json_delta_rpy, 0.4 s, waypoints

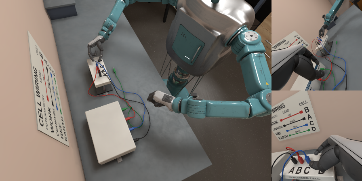R 639 -225 1026, 34 80 -49, 92 -38 2, 13, tips 15 27 124, 15 67 125, 6 43 73. L 547 185 1046, 15 -31 -94, -42 84 -34, 13, tips 15 -27 125, 15 -66 125, 7 -44 74. Base. Camera 832 374 1711, -33 -38 -87, -81 58 6

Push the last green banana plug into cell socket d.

{"right": {"position": {"x": -34.5, "y": -31.5, "z": 24.8}, "rotation": {"roll": -11.2, "pitch": 4.1, "yaw": 0.6}, "thumb": {"thumb_x": -0.2, "thumb_y": 0.4, "thumb_z": -0.3}, "index": {"index_x": -0.3, "index_y": -0.1, "index_z": -0.1}, "middle": {"middle_x": 0.2, "middle_y": 0.2, "middle_z": 0.1}}, "left": {"position": {"x": -0.3, "y": 0.2, "z": -0.1}, "grip": 0.13, "thumb": {"thumb_x": -0.2, "thumb_y": -0.1, "thumb_z": 0.0}, "index": {"index_x": -0.1, "index_y": 0.2, "index_z": -0.1}, "middle": {"middle_x": 0.0, "middle_y": -0.1, "middle_z": 0.2}}}
